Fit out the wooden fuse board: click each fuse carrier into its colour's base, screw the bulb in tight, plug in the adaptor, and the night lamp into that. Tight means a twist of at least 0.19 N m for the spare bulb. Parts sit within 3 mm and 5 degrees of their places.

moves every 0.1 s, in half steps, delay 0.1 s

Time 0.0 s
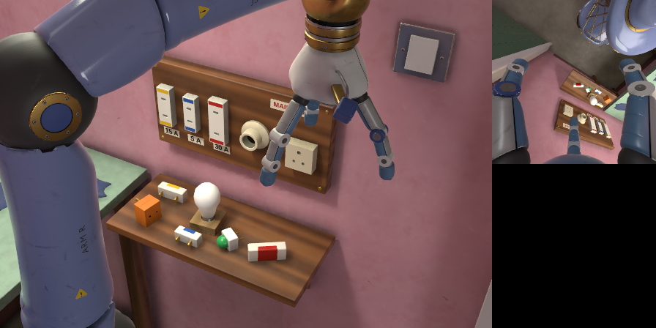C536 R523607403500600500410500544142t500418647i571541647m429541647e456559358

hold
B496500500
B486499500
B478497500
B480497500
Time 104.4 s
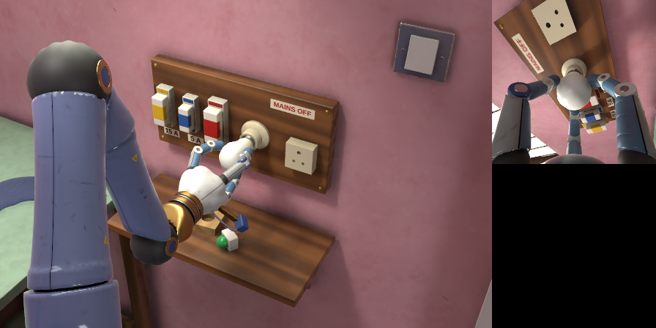C536 R494663478549499587425551543052t500467647i529516647m470518648e448586410

R500498500555498599500t500513495i481491492m519487492
R502498500557498599500i482492493m518489493
R500498498557500601500
R502498498555498601500i482493493e553498491
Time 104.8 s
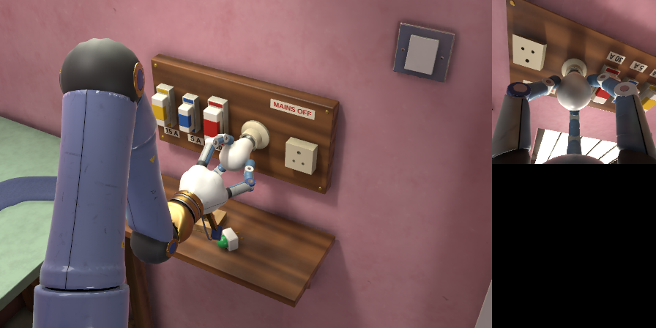C536 R495664479550499587417471547049t500468646i528515646m472517647e457585409

R502498498555498599500m517488493
R502498498557500599500i481494493
R502498498557500599500
R502498498557498599500
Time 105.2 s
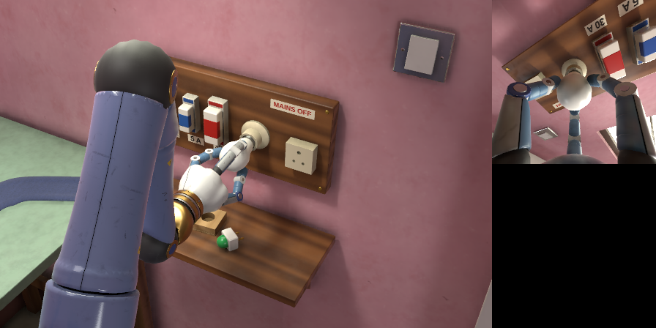C536 R494665479550500586463409521049t500468646i529515646m472517647e468585408

R501498496557498601500e557510488
R502500498557498601500
R504500497557500599500
R501500496557500599500
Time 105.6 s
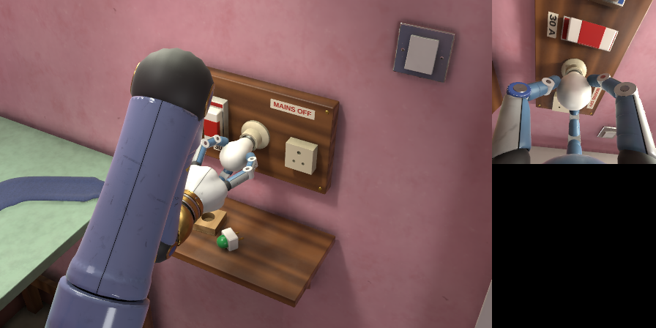C536 R493665479550500587526404485048t500468646i528515646m472517647e479587406

R501500496557498599500
R501500496557498599500
R501500496557498599500i481495493e571534479
R502500498557500601500
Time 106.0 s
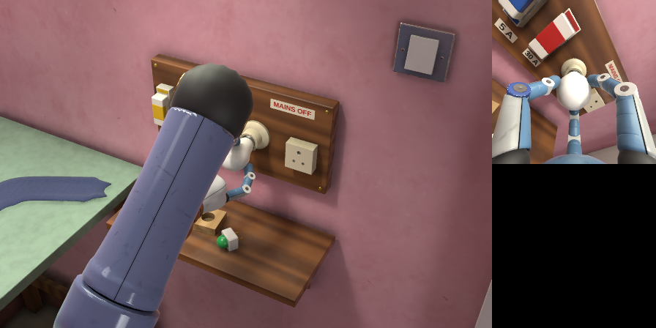C536 R493665480549500587582467453049t500468646i528515646m472517647e490591403

R501500496557500601500
R501500496557498601500i479498493m515486493
R500502498557498601500i480498494m512482494
R498502498557498601500i482498495m508477494
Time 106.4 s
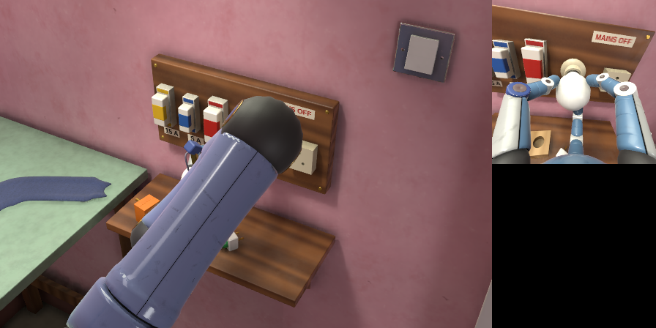C536 R493664480549500587576548457048t500467646i527514646m477524646e505600398

R498502498557498601500
R498500498559498600500i484495495m508477494
R498498500559500598500
R498498500551500588500i486494495m509477493
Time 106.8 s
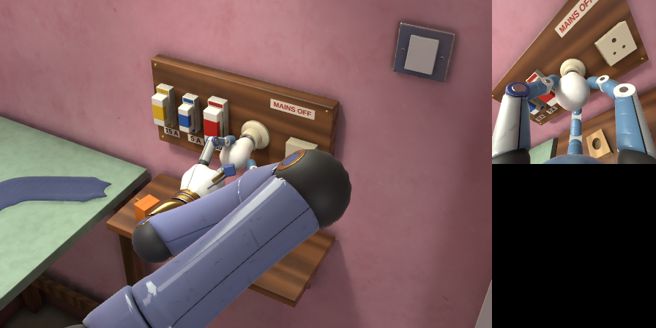C536 R494663480549500587520597488048t500466646i525517646m475521647e520616392

R498498498541498569500
R498498498526498540500i481499493m514482492
R498500498511498516500
R498500498i479500493m517487492
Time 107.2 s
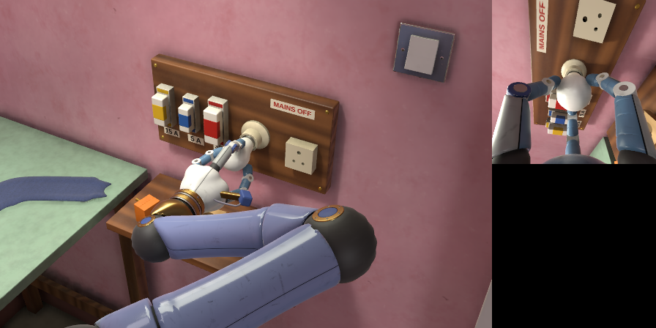C536 R494663479549499587472595516048t500469646i528513647m469514647e527631387

hold
Rt500509498i486496496m512489495
Rt500503499i495500499m504496499
Rt500499500i501500500m499500500
Rt500499500
Rt500498500i501501500m498500500
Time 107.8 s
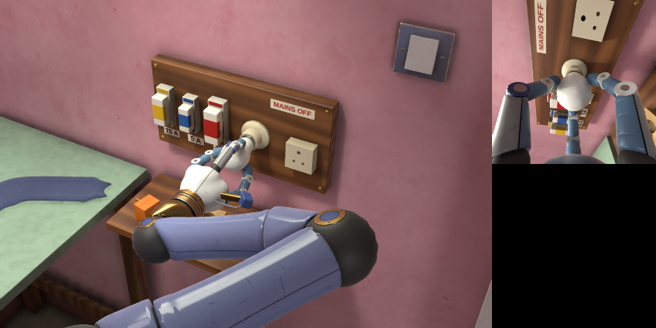C536 R494663479549499587471594517052t500467646i530514647m469516647e527632386

Rt500498500i501501500m498501500
Rt500494500i505504500m495503500
Rt500491500i508507500m494505500
Ri506506500m495504499
Rm498503499
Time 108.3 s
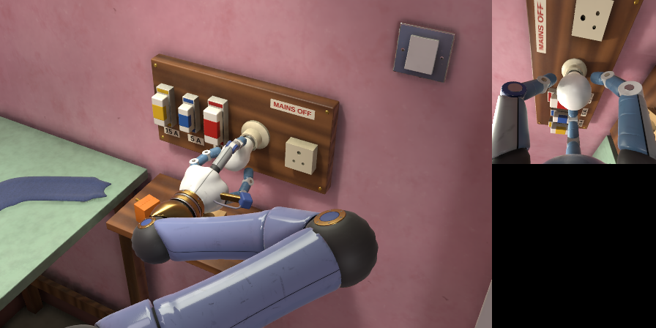C536 R494663479549499587470594518063t500461646i534517647m464518647e527632386

Ri501502500
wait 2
R500500498
R497500496
R491504486499502504500
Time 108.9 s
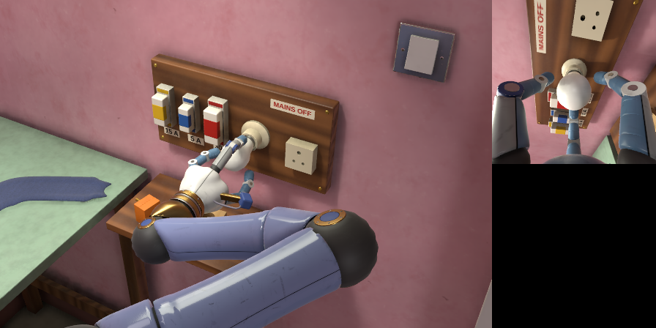C536 R494663479549499587470594518070t500457646i537521647m462521646e527632386

R481508475496506511500
R473516467493512524500
R467524466489518537500
R465530468487522546500
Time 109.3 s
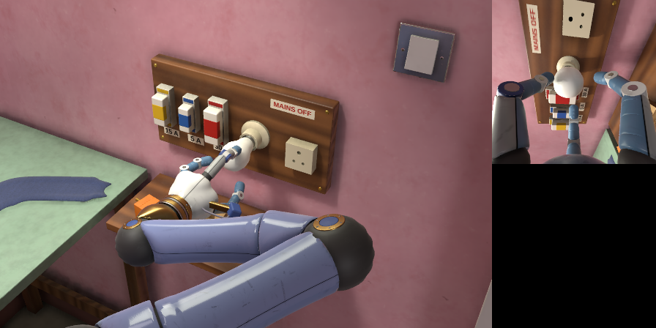C536 R490666473553509584460590516070t500457646i538521647m462521646e527635388

R464534475484524552500
R466538482483526555500
R465540489483526555500e473540538
R462540495483526555500e471512539
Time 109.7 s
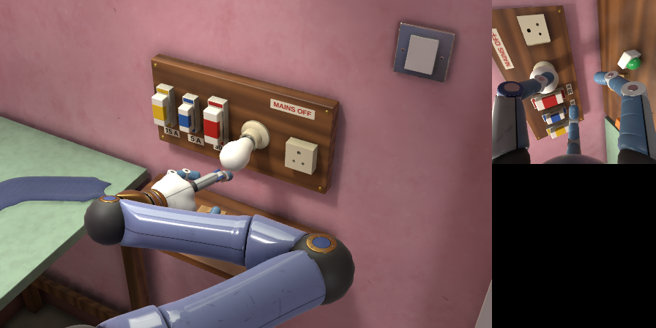C536 R483674468557539572432571516071t500457646i538521647m462521646e523650395

R462538502485526554500e476512531
R463538510483524555500e479506525
R463534518483524555500e488484519
R460530526483524555500e491476516
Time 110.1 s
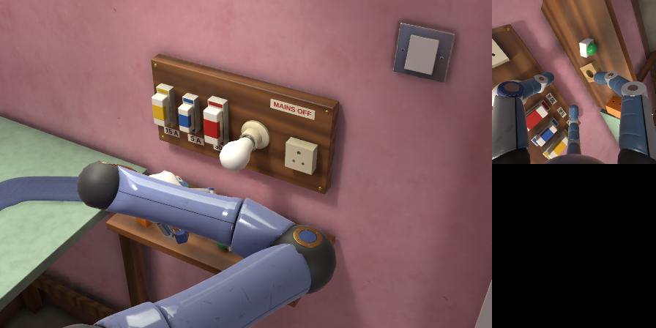C536 R475684469548568555413542524071t500457646i538521647m462521646e518653402

R458528533483524555500e485504517
R461526541485524556500e481534516
R463524546485524556500e484528513
R465520550485524554500e486512513
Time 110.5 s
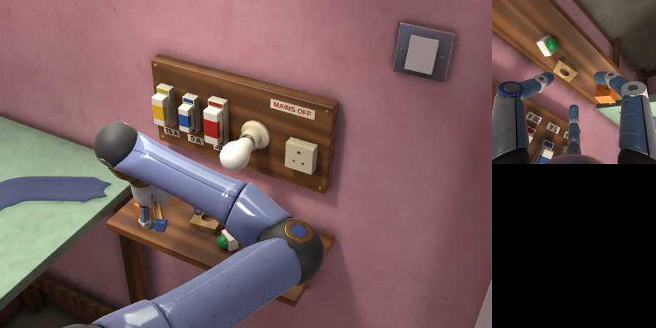C536 R466691476525589539408509538071t500457646i538521647m462521646e514653406

R466516552485524554500e482522514
R470516551486522552500
R473514546489520547500
R478514541492516538500
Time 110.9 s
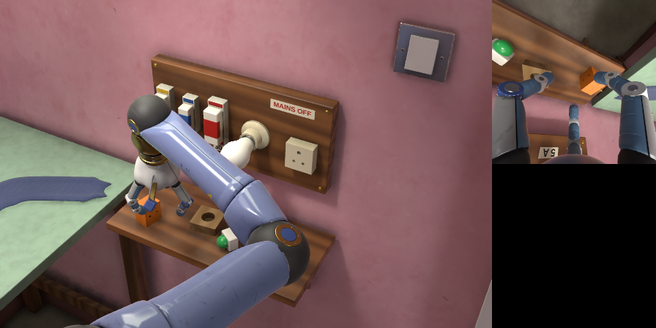C536 R457696485495597526418481554071t500457646i538521647m462521646e510658410

R482514534494514532500
R486514523496508521500
R492514510498504511500e500506498
R496508503501502504500e505494497
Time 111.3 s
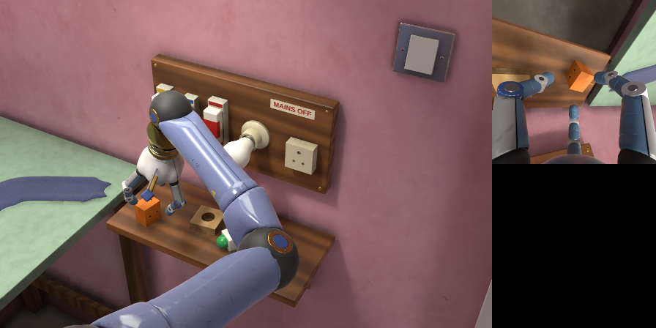C536 R453699491478595522428469562071t500457646i538521647m462521646e506663412

R500502500500502502500e507490496
R500500500e505492497
hold
hold
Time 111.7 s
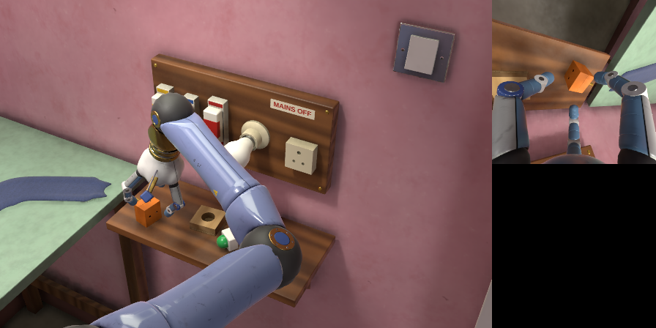C536 R453699492477595522429468563071t500457646i538521647m462521646e507661411

hold
Rt500515501
Rt500513502
Rt500514501
Rt500515499
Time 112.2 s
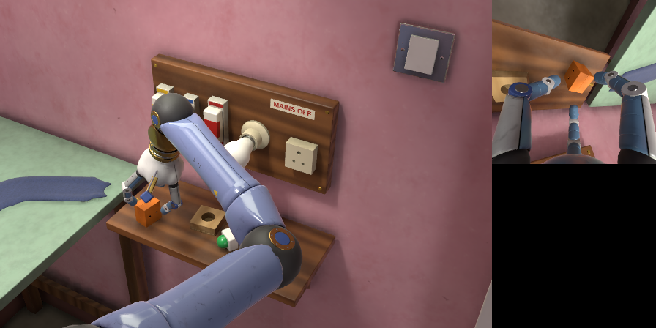C536 R453699491477595522429468563064t500467648i538521647m462521646e507661411

hold
hold
hold
Rt500501500
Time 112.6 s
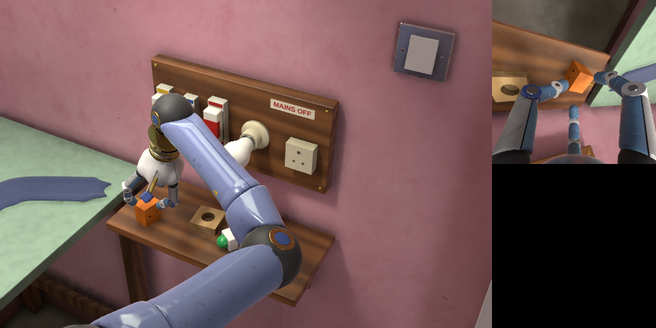C536 R453700491477595522429468563054t500482647i538521647m462521646e507661411

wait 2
R498508500
R496520499
R494530499
R494534499
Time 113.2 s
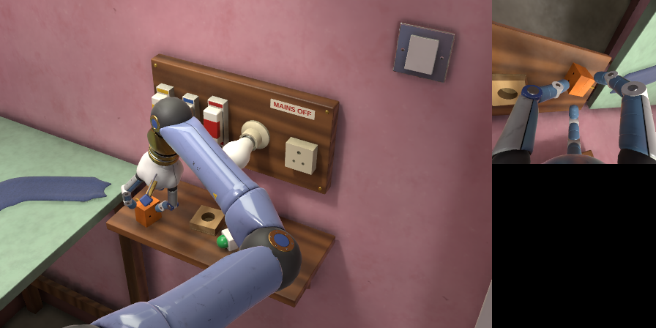C536 R452702491477595522429468563053t500483647i538521647m462521646e507662411

R494532501500498502500
R496526501e502504498
R498516500500500500500e504492499
R500510500e504488501
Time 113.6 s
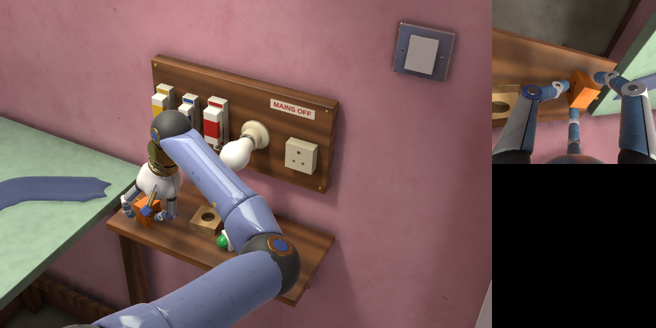C536 R451709492476595522429467563053t500483647i538521647m462521646e507665410

hold
hold
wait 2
Rt500504500i492496500m510495500
Ri490495501m509495501
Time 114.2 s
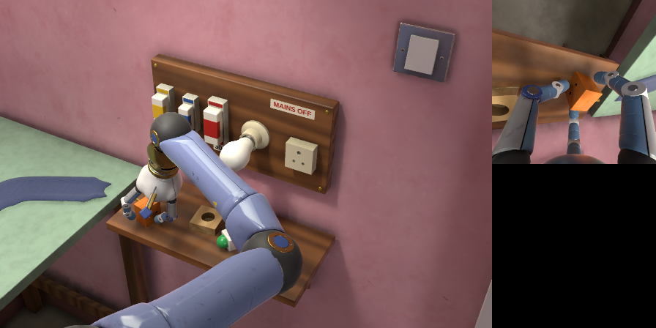C536 R451710492476595522429468563053t500483647i538521647m462521646e508663410

Ri490495501m509495501
Ri490494500m509495500
Ri489493499m510494500
Ri489493499m510494500
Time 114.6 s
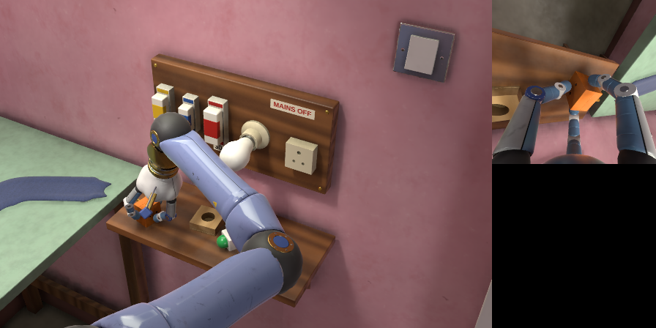C536 R451710492476595522429468563037t500487647i528516648m471516648e508663410

Ri487494498m512495499
R500502500m514496498
Ri488496497
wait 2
R499496496
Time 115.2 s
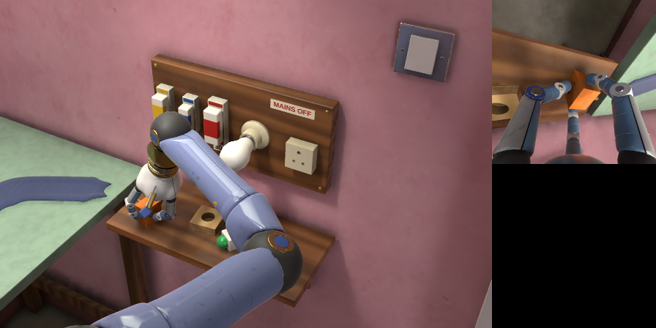C536 R451709492476594522429467563034t500487647i528513649m473514650e508663410

R496488493
R494476489
R493466487
R491466487e494510501
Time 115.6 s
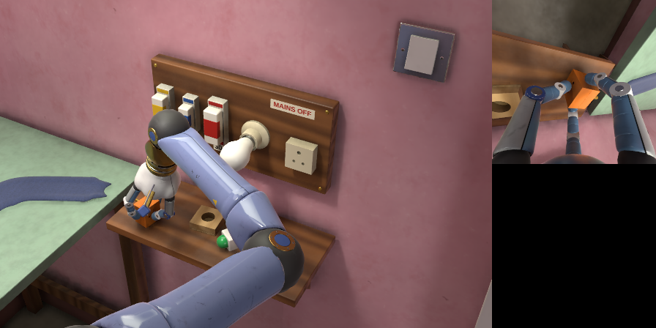C536 R450707491476595522429468563033t500487647i528512649m473513650e508662410

R494472489e482538504
R496482493e484534503
R497488496e491516504
hold
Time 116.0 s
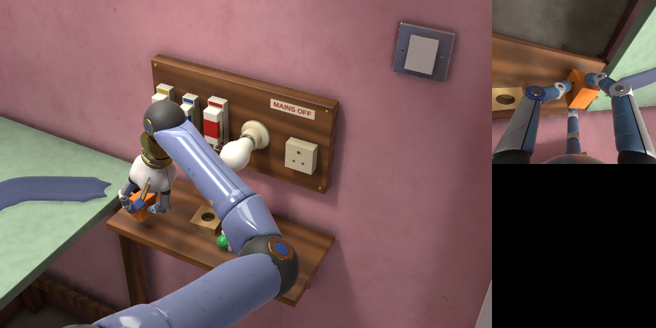C536 R449701488476595522429467563033t500487647i528511649m473513650e506666411

R500498498
hold
hold
R499488496505494497500e511482496
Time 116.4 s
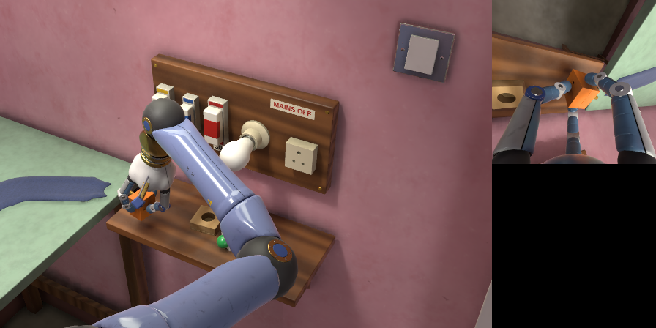C536 R449700488476595522429468563033t500487647i528511649m473513650e506666411

R498476490513488493500e522470489
R501470484520480488500e527474482
R504470481527474482500e528482478
R506472480530466478500
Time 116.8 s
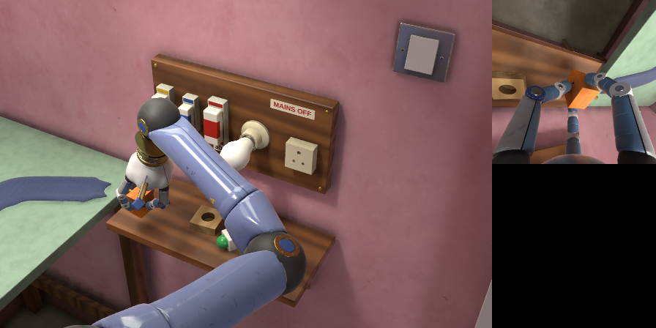C536 R449696486479594528423466554033t500487647i528511649m473513650e510662409

R511474482531462473500
R512476481530460469500
R512478481530460467500
R515482483528460466500
